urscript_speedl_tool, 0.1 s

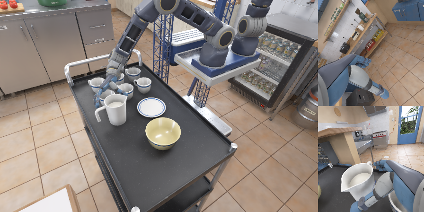R -171 503 565, 47 52 -72, -84 0 -54, 81, tips 13 -23 96, 18 102 97, 3 102 98, -11 103 94. L 656 222 620, 0 100 0, -55 0 84, 81, tips 13 10 103, 18 -89 104, 3 -89 105, -11 -90 102. Camera 1441, 3 68 73, 100 -4 0

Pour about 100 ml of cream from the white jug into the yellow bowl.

speedl(in_tool([-0.010, -0.009, 0.086, 0.00, 0.00, 0.00]), a=5) # right
rq_move(0) # right
set_thumb([0.000, 0.000, 0.000]) # right
set_index([0.000, 0.000, 0.000]) # right
set_middle([0.000, 0.000, 0.000]) # right
set_ring([0.000, 0.000, 0.000]) # right
speedl(in_tool([0.000, 0.000, 0.000, 0.00, 0.00, 0.00]), a=5) # left
rq_move(0) # left
set_thumb([0.000, 0.000, 0.000]) # left
set_index([0.000, 0.000, 0.000]) # left
set_middle([0.000, 0.000, 0.000]) # left
set_ring([0.000, 0.000, 0.000]) # left
